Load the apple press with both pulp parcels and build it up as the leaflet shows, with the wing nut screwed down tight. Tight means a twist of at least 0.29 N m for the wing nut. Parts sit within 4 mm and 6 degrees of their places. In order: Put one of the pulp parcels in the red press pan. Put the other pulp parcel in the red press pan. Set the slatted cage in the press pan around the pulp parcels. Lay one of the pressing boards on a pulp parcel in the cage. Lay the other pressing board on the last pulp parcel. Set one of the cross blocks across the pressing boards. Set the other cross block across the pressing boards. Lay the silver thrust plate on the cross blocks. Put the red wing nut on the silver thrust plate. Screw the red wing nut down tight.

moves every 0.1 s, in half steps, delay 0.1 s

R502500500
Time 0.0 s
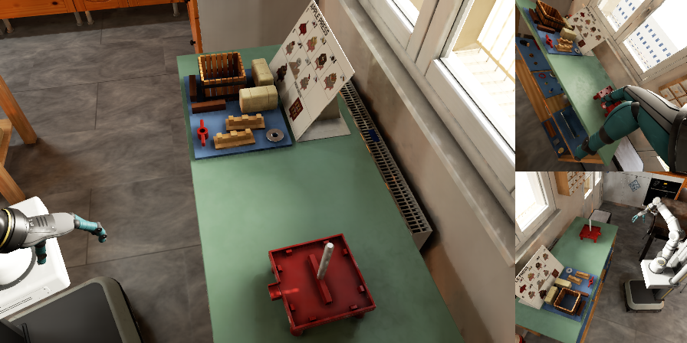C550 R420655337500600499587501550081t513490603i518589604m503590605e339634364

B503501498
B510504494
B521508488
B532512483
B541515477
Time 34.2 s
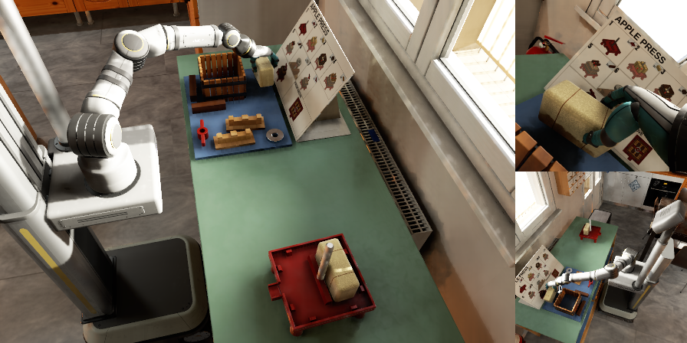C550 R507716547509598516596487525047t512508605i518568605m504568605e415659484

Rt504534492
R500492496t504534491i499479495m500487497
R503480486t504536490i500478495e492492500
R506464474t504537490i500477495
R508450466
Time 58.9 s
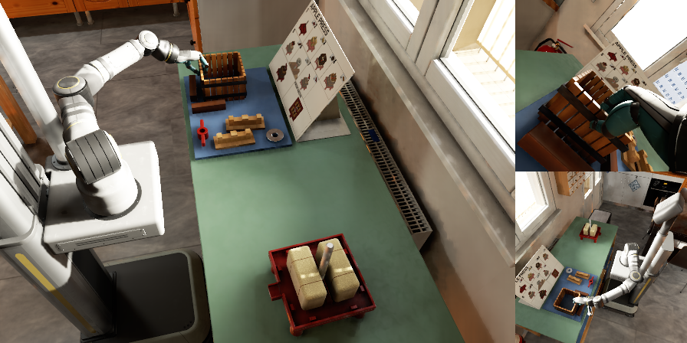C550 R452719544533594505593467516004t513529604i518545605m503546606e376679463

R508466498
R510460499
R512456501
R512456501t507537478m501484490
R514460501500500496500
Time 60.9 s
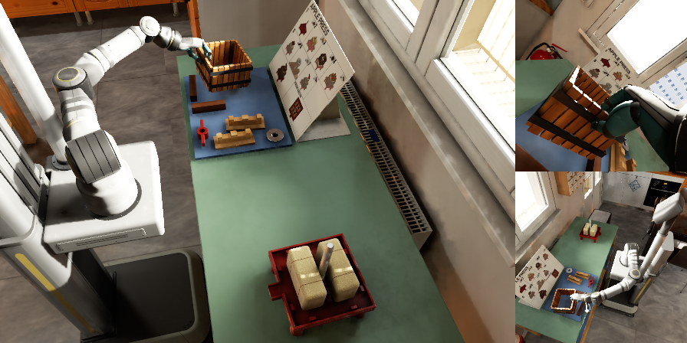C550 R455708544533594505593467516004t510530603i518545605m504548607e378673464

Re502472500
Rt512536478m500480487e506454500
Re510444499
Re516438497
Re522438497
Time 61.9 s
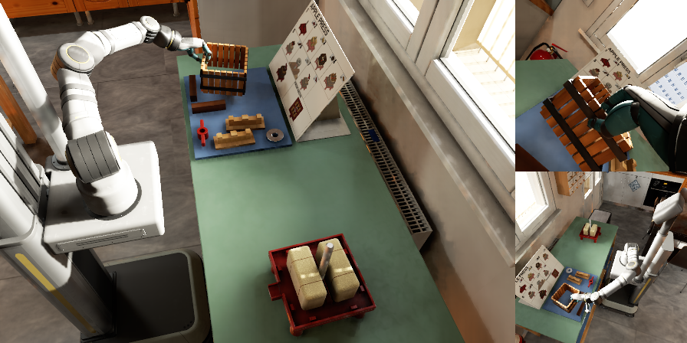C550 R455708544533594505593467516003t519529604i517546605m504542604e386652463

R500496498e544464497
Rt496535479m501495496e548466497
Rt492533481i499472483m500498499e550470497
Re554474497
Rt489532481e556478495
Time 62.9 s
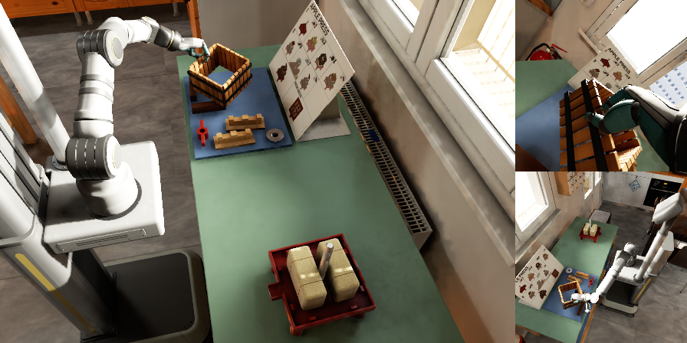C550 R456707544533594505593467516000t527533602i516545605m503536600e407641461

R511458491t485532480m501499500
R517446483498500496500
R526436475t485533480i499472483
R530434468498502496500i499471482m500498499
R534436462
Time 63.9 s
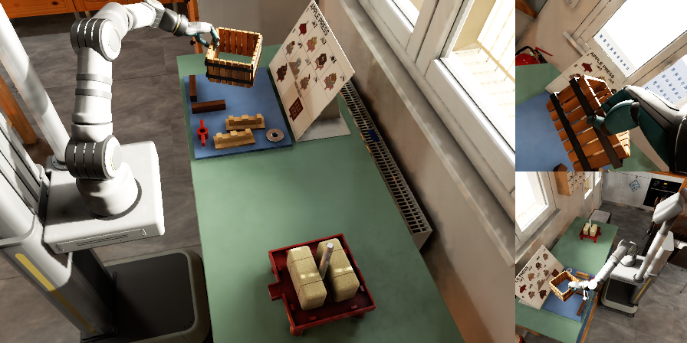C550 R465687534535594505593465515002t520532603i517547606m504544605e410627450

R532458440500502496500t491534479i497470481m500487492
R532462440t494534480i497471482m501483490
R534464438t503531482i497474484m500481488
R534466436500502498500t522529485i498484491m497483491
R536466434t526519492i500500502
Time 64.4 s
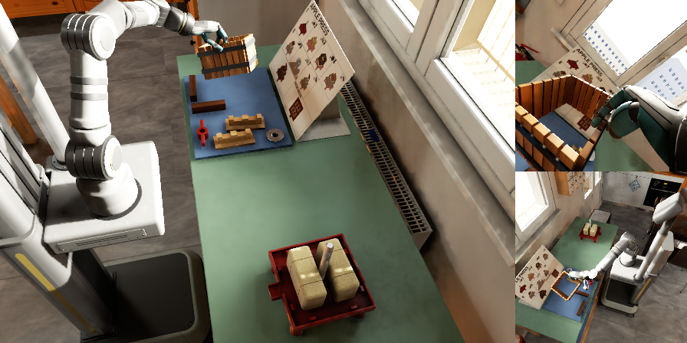C550 R473679521536593505592464514000t490546592i515523592m506543604e411619440

R534466434500504498500t522512496
R534472432500502500500i500500501m500490495
R532476432500502500500t516509496i500498500
R532476432t517510495
R532476432500502500500t518512494i500498499
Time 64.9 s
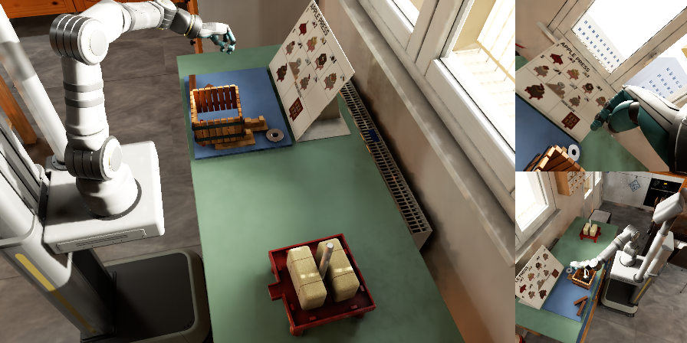C550 R480672507537593505592463513000t498554592i515521594m504538603e411614428

R530478436t518510497i500501501m500492496
R521486455500502500500t517506500i500502502m500494497
Rt516497505i501508505m500498498
Rt513490507i501510505m499500499
Rt511489507i501509504m499500499
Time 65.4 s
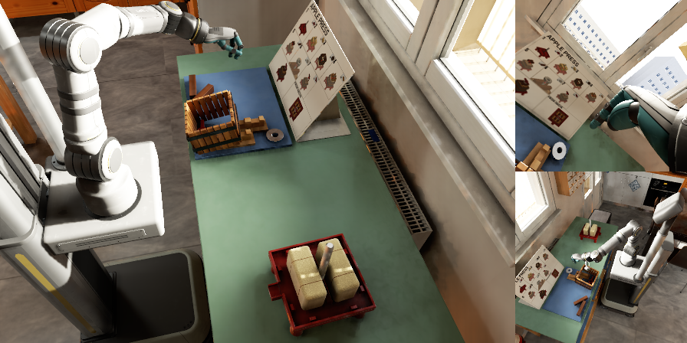C550 R485669496537593505592463512000t500554593i516526598m506540604e411611420

Rt510490506i501506503m500501499
Rt508487508i501511505m500503500
Rt506467512i502532506m500518503
Rt507441508i502556498m501541503
Rt508428495i501565484m502562493
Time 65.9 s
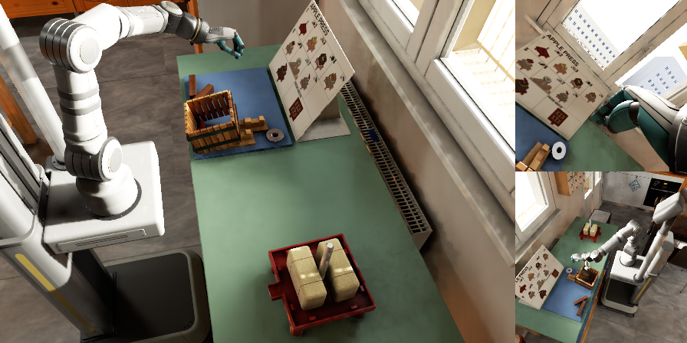C550 R485669496537593504592463512000t500544599i518546606m506545605e411611420

Rt506449489i499542484m499553486
Rt503469486m498530486
Rt503486491i499507494
Rt501489492m499505495
Rt501493494m499503497
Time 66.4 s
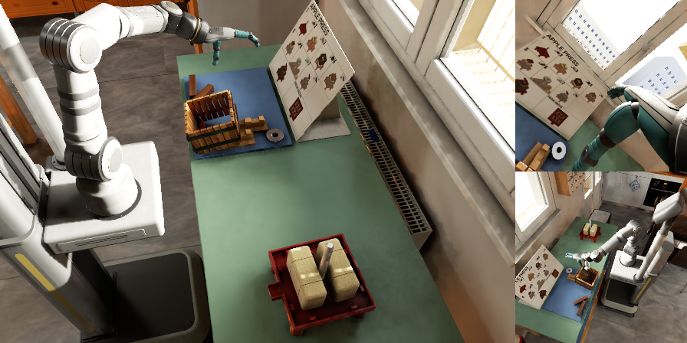C550 R485669496537593504592463512081t510474595i518609591m505610593e411611420

Rt501495495m499501498
Rt502495495
R500500496t501501501i500495504m500493505
R492504494496502500500t501508506i500489508m500488509
R483510489490504501500t500511507i500488509m500487509
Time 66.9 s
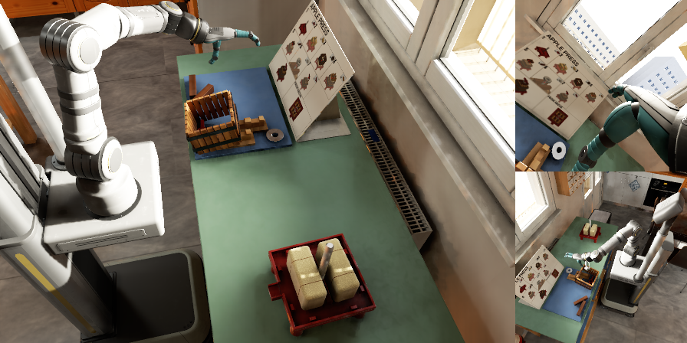C550 R485669496537593504592463512081t512469591i518609591m504610592e411611420

R471518486482506501500t501509505i500488508m499487508
R461526482476506503500t501506503i500495503m499494503
R453534479470508502500t500504503i500494504m500495503
R445540477464510504500t500505503i500497502
R443546477462512504500i500498501m500499501
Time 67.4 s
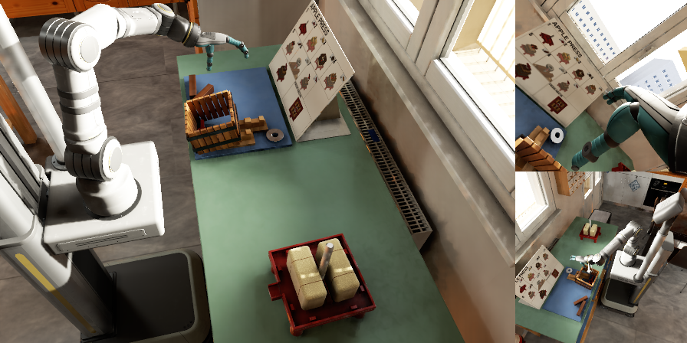C550 R478674492536592488593465513081t513482600i518595602m503594603e410612422

R445552477460512504500t500509502i500489503m500494501
R447556479462512504500t500498499i500501499m500499500
R453560481462512504500t500499500i500504498
R459564484462512504500t500498500
R467570486462512504500
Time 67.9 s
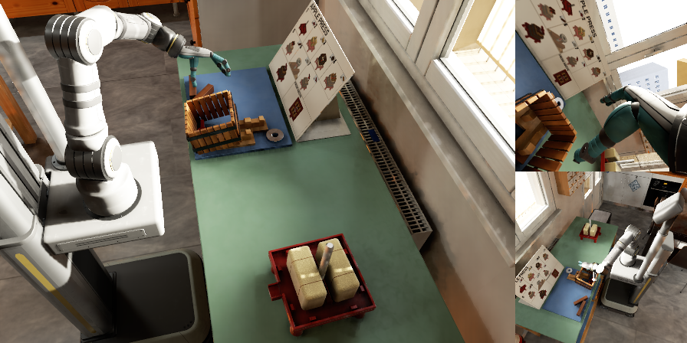C550 R467684487533586462594470514081t513486601i518587605m504591604e409614430

R475576488460512504500m500501500
R485576491462512504500
R492570496468510504500
R500558496474508502500
R504544496480506503500
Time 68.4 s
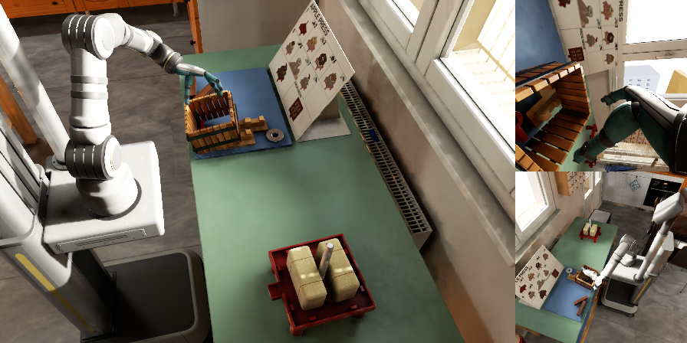C550 R461700484527572436596476513081t513486602i518588604m504593604e409623445

R504532496486504501500
hold
hold
hold
R504508500
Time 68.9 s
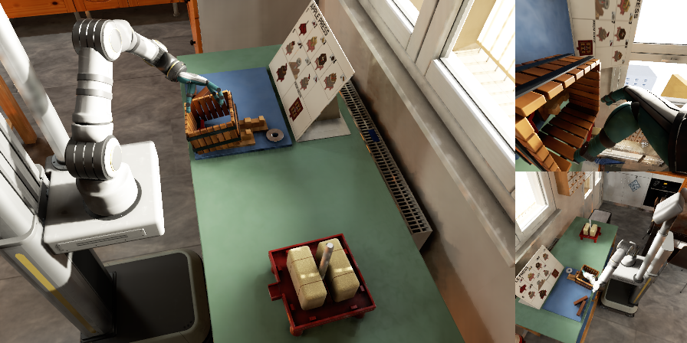C550 R462706484524565428597478513081t513486602i518588604m504593604e410629451

R506516500500500500500
R508522500
R508522498498502500500
R508522498
R508522498
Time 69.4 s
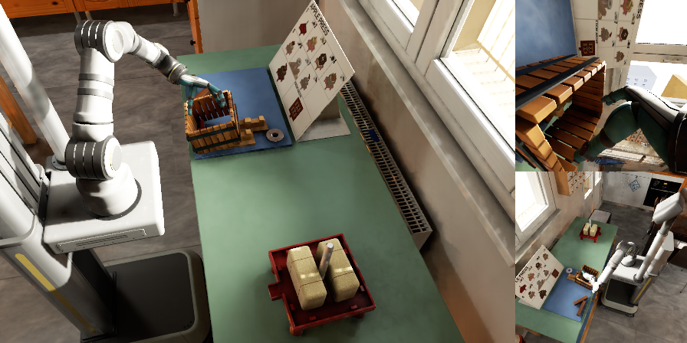C550 R463710484524565428597478513081t513486602i518589604m504593604e411632454

R508522500
R506522500
R506522500
R506520500
R506522500
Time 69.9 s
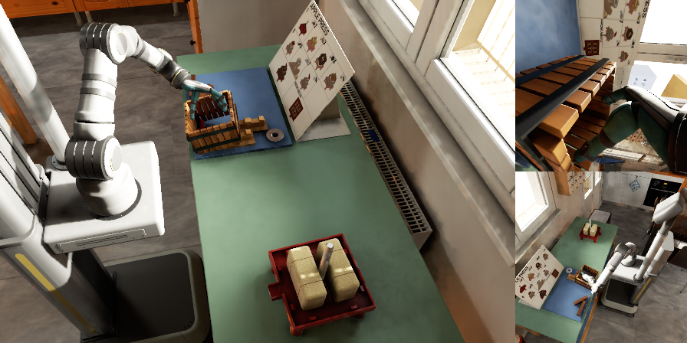C550 R464714484524565427597478512081t513486602i518589604m504593604e412634456

R506520500
R504514500
hold
hold
hold
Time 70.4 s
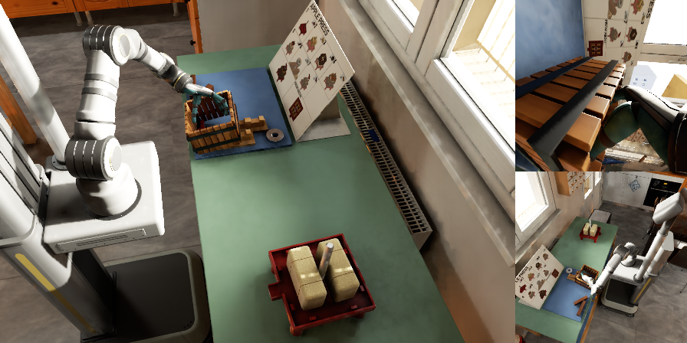C550 R464718484524565427597478512081t513486602i518589604m504593604e412636458

Rt500499499i500504498m500502499
Rt500493496i500510494m500507495
Rt501488493i500516491m500512492
R502500498t497485489i500520486m500515489
Rt500489491i500514489m500514490
Rt499487490i501510491m500516490
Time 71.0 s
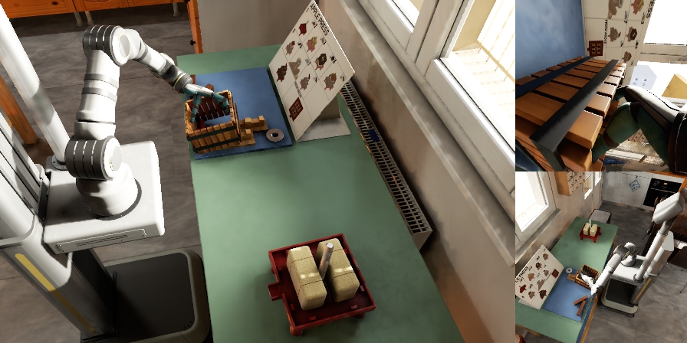C550 R464719484524565428597478512081t513482599i517604596m504599597e412637458

Rt500483486i501509491m500517489
Rt499481483i500507492m499518488
Rt499478480i500507492m498520487
Rt500476478i499508492m498521486
Rt500474476m498522485
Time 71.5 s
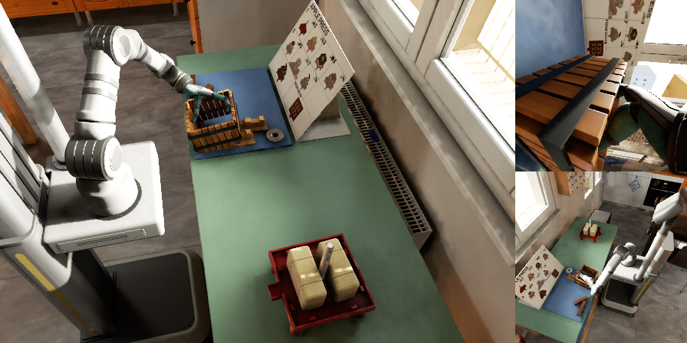C550 R465719484524565427597478512081t512484598i518606591m505601595e412637458

Rt502472473i499509493m497523483
Rt503470471i499510493m497525482
Rt503469469i499511493m497526481
Rt504467466m497527480
Rt504466464i500511492m497527478
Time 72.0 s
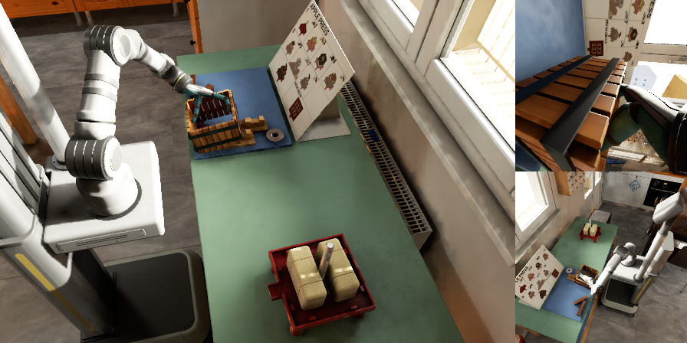C550 R465719484524565427597478512081t509484598i517607591m504603595e412637458

Rt506465463i500512491m497528476
Rt509465463m497528475
Rt513465463i502513490m497528474
Rt515464463m498528474
Rt514464463i503513489m498528474
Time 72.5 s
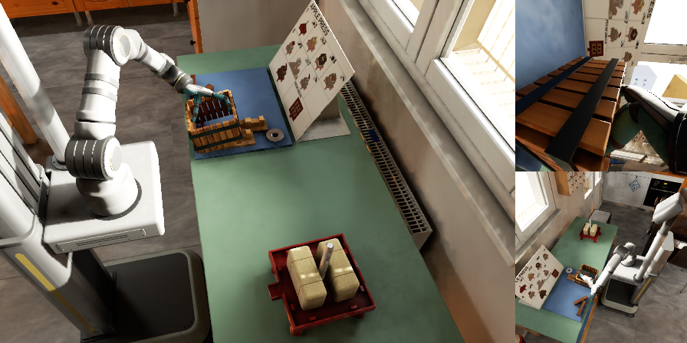C550 R465719484524565428597478512081t504486598i516608591m503605594e412636458

R500496498500500498500m498528474
Rt511463462i503513488m498528474
hold
Rt510463463i503514488m497528474
R502494500t510463462
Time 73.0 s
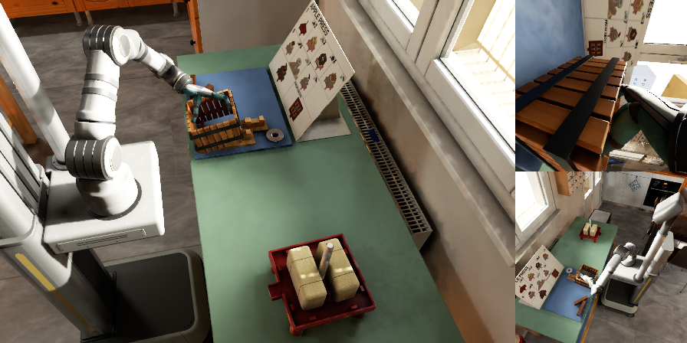C550 R464719484524565428597477512081t505486599i518609591m504607594e412637458

R500492500t509463462i502514487m497528473
R500488498
R498484498t509462462
R498482498
R498480498t509462463i503514487m496526474
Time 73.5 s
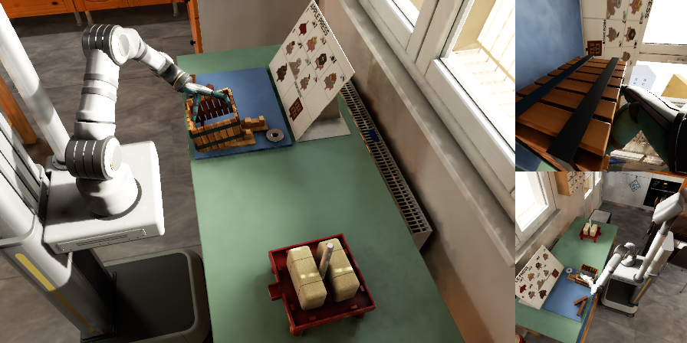C550 R464717484524565428597477512081t502487599i517609590m504608593e412636457

R498480498t509462462i503514486
R498480498t509462462
Rt509462462
R500492500t510462462
Rt510462462
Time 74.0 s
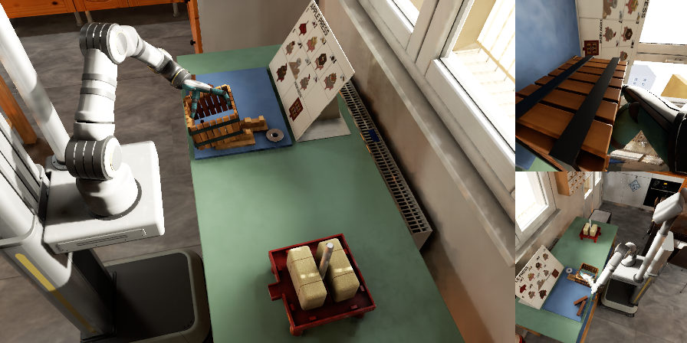C550 R464714484524565428597477512081t501488599i517610590m504609593e411634456

R500496500t510462462
Rt510462462
Rt510462462i504514486
R500494498500500502500t510462462
R500492498500500504500t510462462
R500490500502500506500t510462463m496525475
R500486500501500510500i503514487
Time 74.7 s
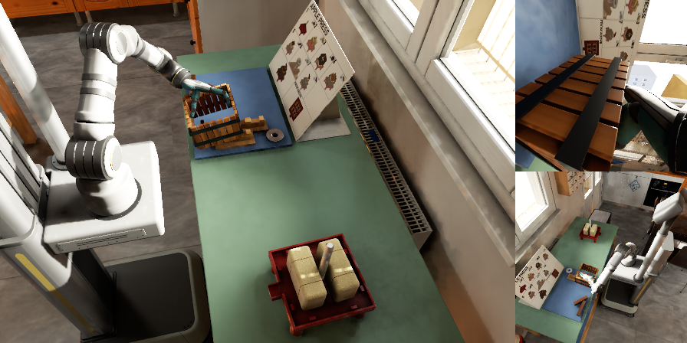C550 R464713484524565427597478512081t501488599i518610589m503609593e411633455

R500482500501500512500t510462462
R498478498501500514500t510462462
R498478498501500514500t510462462i503514487
R498478498501500516500t510462462
R498480500499500514500t510462462m497525475
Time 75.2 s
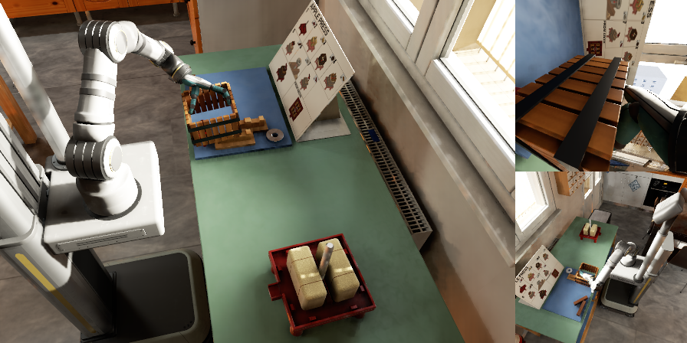C550 R463710484518567428598487512081t501488599i518610589m503609593e413630452

R498482500499500512500t510461462
R500486498500500508500t510461462m497524475
R500488498502500506500t510461462
R504492494t510461462i503514487m498524476
R509494490t510461462
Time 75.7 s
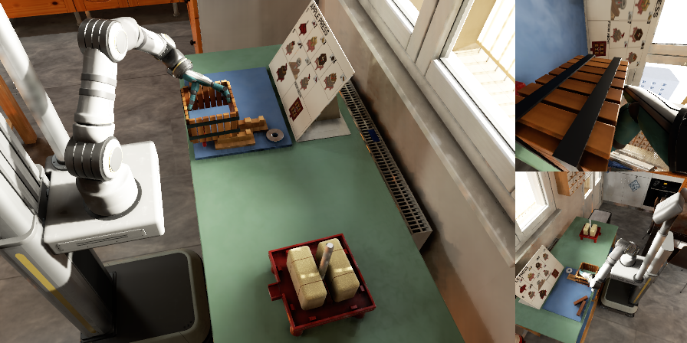C550 R462708484512568428599496513081t501488599i518610589m503610592e414628450

R517496481t510461462
R524496475t510461462
R532496468t510461462
R536496462500498500500t510461462
R540496460t510461462
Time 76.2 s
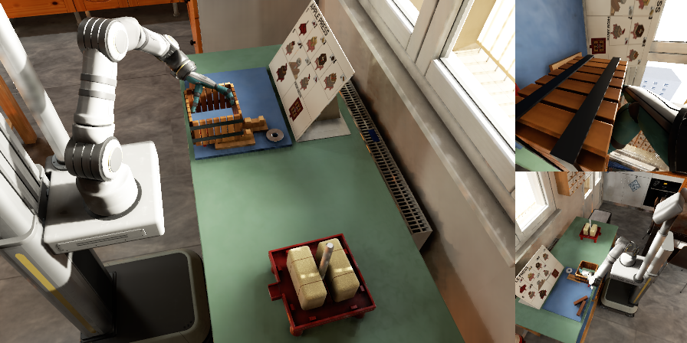C550 R466707481511568428599496512081t501488599i518610590m503610592e415626448

R541496458t510461462
R541498458t510461462m498523476
R541498458t510461462
R541498454t510461462i504514486
R541496452t510461462
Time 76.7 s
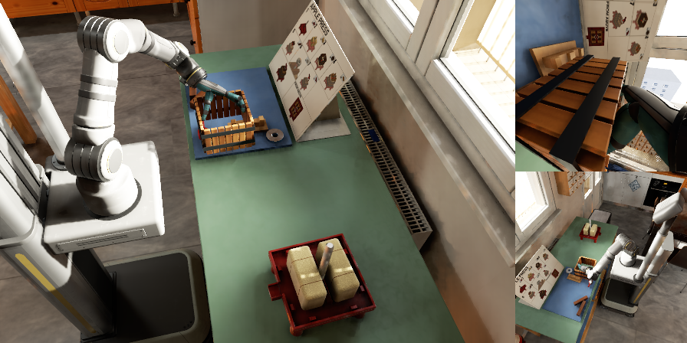C550 R475708472512568428599497513081t501488599i518610590m503609592e417623444

R539496452500498500500t510461462
R537498454t510461462
R535498454t510461462i503514485
R535496454t510461462m498524476
R535496454t510461462
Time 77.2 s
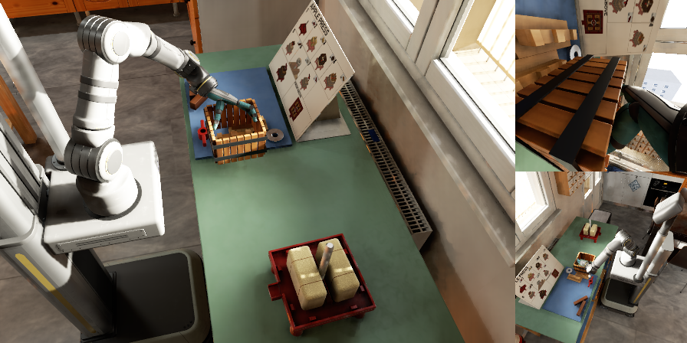C550 R484708462513568428599497514081t501488599i518610590m504609592e420621439

R537498452t510461462
R537500454t510461462
R535502452500498500500t510461462
R535500452t510461462
R533500452t510461462i502514487
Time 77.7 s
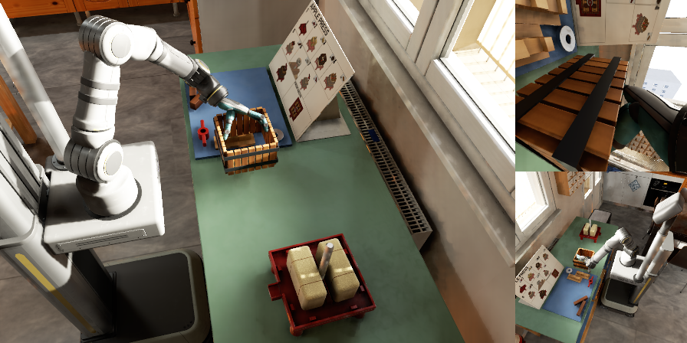C550 R491708453513568428599497514081t501488599i519610589m504609592e421620437

R533500452t510461462
R533502452t510461462m497525476
R533502452t510461462i502514486
R533502452
R531502450t510461462
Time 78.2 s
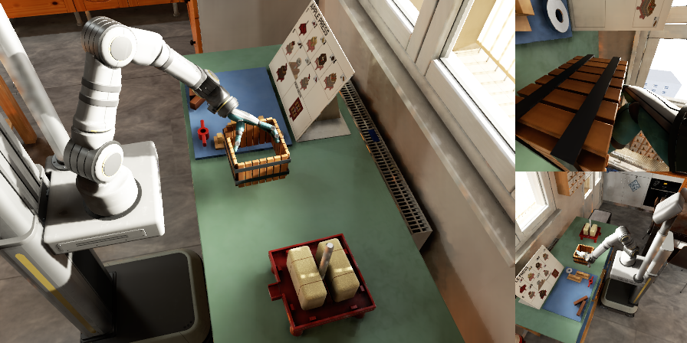C550 R498709443513568428599497515081t501489599i518610590m503610592e424619434

R531502450500498500500
R527502454t510460462
R524502461m498523476
R518502469t510460462i502513487
R513500479
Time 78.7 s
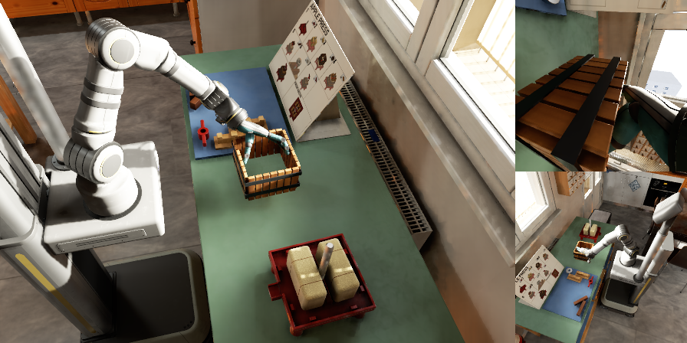C550 R505710433513568428599497516081t501489599i518611590m503610592e426619432

hold
R504498494t510460462
hold
hold
Rt510460462
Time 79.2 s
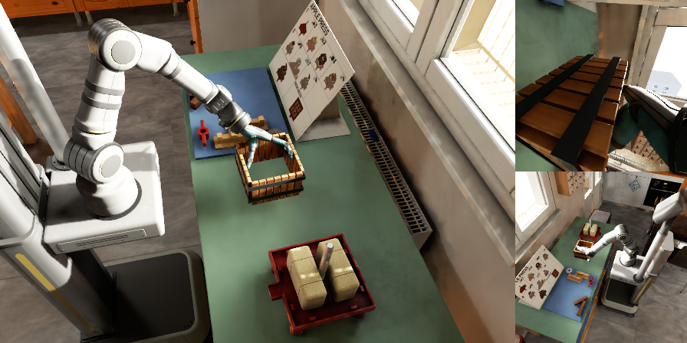C550 R507711430514568428599497516081t501489599i518611590m503610592e427619432

R500496498
R502494492
R505494486t510460462
R509492477i501512487m498523477
R512488471
R516482463t510461462
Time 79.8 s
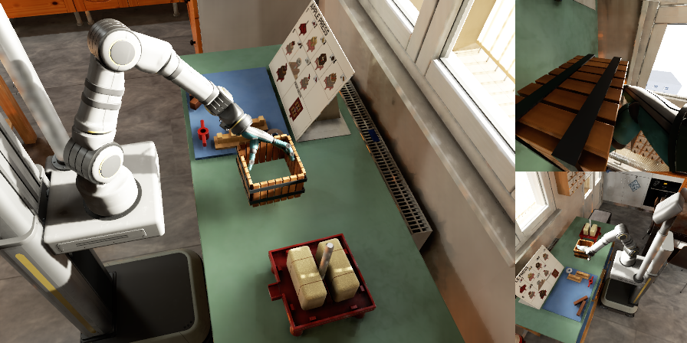C550 R508710428514568428599497516081t501489599i518610589m503610592e427619431

R521476457m499523477
R523472453t510461462i501512489
R523468455
R523462457t510461462
R520460459
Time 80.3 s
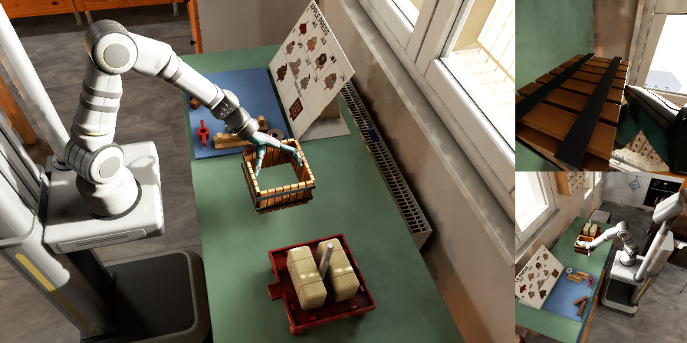C550 R512705419513568428599497516081t502489599i518611589m503610592e427617427

R518456461t510461462i500512489m499522477
R516454463i500512490
R518450467t510461462
R518450471m499523477
R518450473t510461462
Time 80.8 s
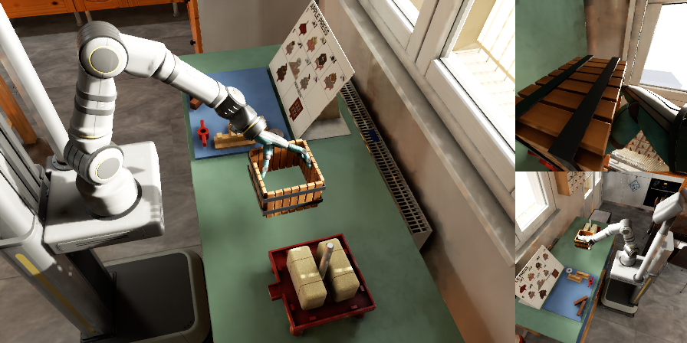C550 R517695410514568428599497516081t501489599i517610590m503609592e424613419

R516448473i501512488
R514446471t510461462
R512446471
R514446469t510461462m499524477
R514450467
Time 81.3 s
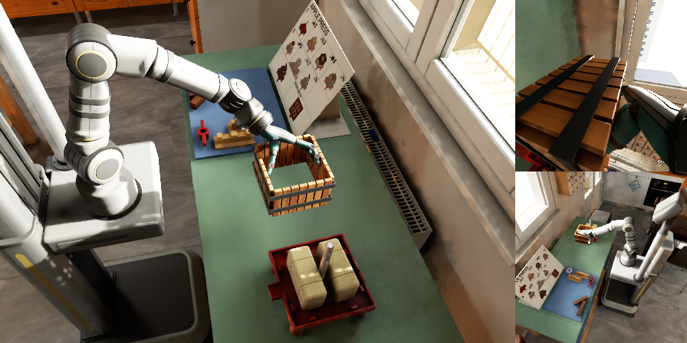C550 R520685405513568428599497516081t501489599i518610590m503609592e421612415

R516450467500502498500t510461462
R514452467
R512452465t510461462i501511488
R512452463
R512454459t510461462i501511488m500524476
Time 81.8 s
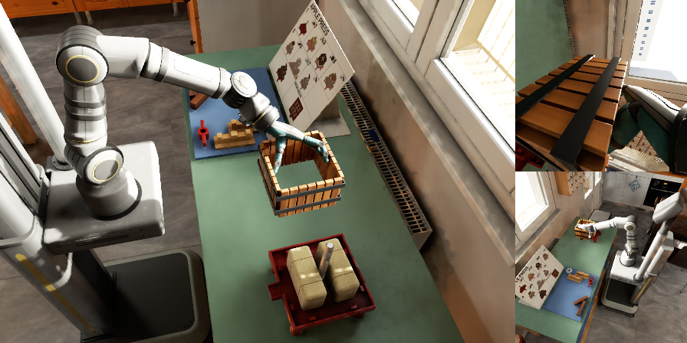C550 R523675398513568428599497515081t501489599i518610589m503610592e419611411

R515458459
R515462457t510461462
R515466455i500511490
R515470451498500498500t510461462
R515474447m499524476
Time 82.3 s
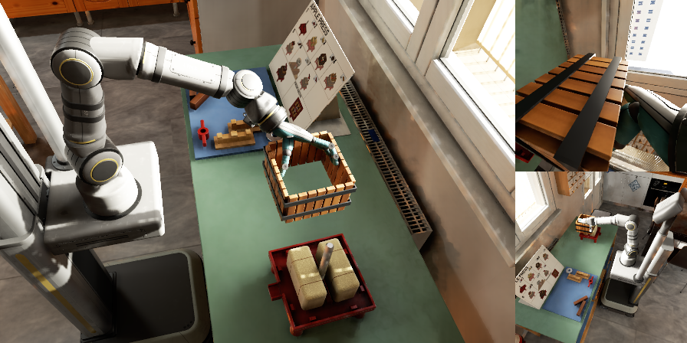C550 R526667387513568428599497515081t501489599i519610588m504610592e418610408

R515478447t510461462i499511491
R513482447
R513484445t510461462
R515486445m499524476
R515490443t510461462
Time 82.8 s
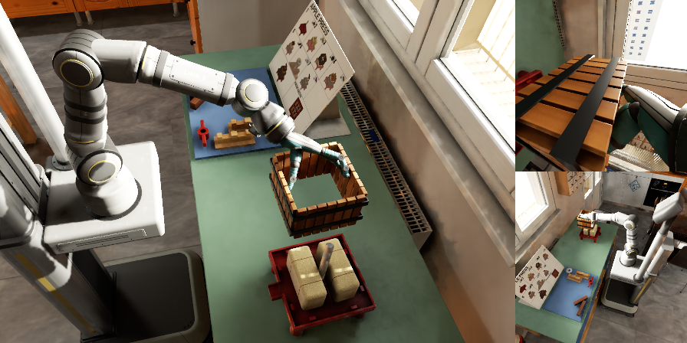C550 R530663375514568428599496515081t501489599i518610589m504610592e421611408

R515494443i500511491m499524476
R515496443t510461462
R515498445
R515498445t510461462i500511489
R513500445
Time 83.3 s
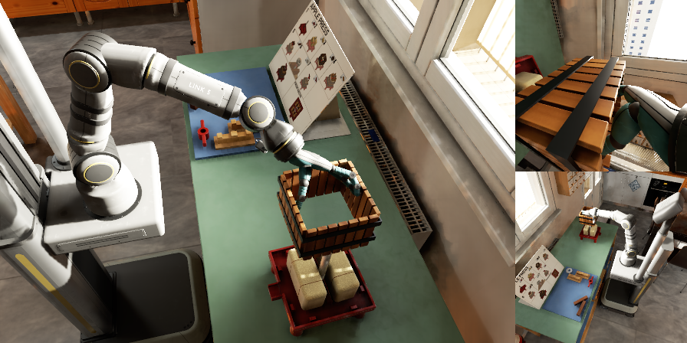C550 R533663363514568428599497515081t501489599i517610591m503610592e426612408

R513498449t510461462
R511498457i501510488
R510496469t510461462
R507498476t510461462
R505502486t510461462
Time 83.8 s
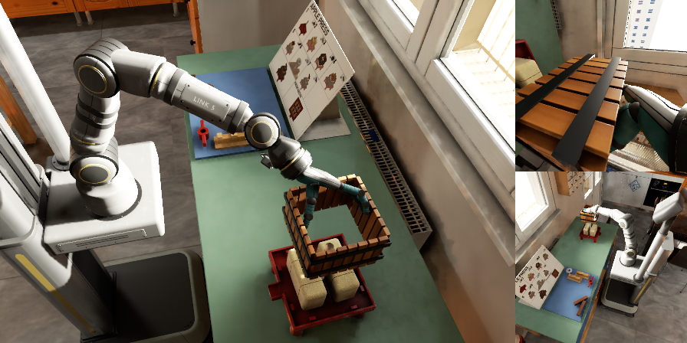C550 R536664354514567427599496515081t501489599i518610588m504610592e430614406

R500510494t510461462i500510491
R500518500
R500524502t510461462i500510492
R500532502
R500538502t510461462i500510492
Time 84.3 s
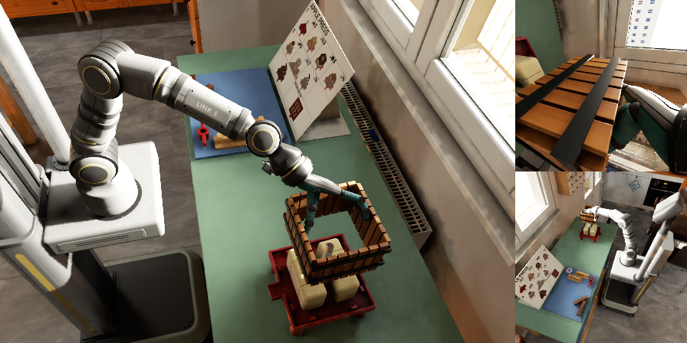C550 R536668354514567427599496515081t501489599i518610589m504610592e432614406

R500544502
R498546502t510461462
R498546502i501510492
R498546502t510461462
R500544500
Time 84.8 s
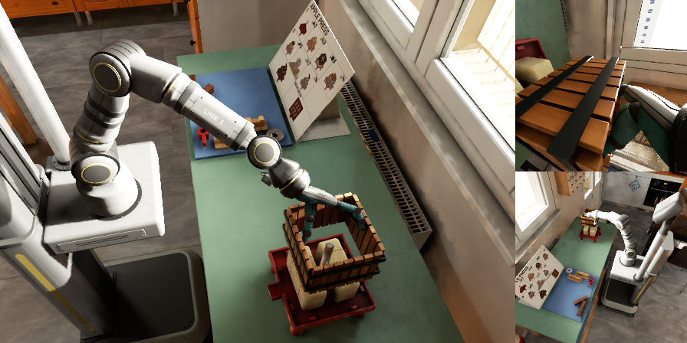C550 R536679354514567427599496515081t501489599i517610590m504610592e436617410

R500544500t510461462
R500540500m498524476
R500534500t510461462
R500524500
R500516500t510461462i502509491
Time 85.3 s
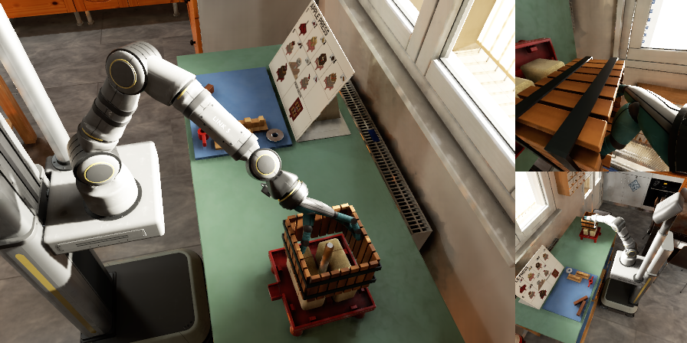C550 R536687354514567428599496515081t501489599i517610590m504610592e440620414

R500508502
R500502502t510461462
Rt510461462
Rt510461462
Rt510461462
R500498500t510461462
R500504502502500500500t510461462
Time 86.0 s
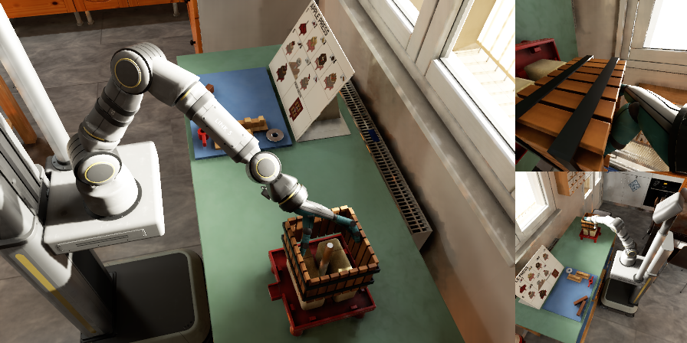C550 R536689354514567427599496515081t501489599i518610589m504610592e442621416

R500510502504500500500t510461462
R500514502t510461462
R500514500t510461462
R500514500t510461462m497524476
R498512500t510461462
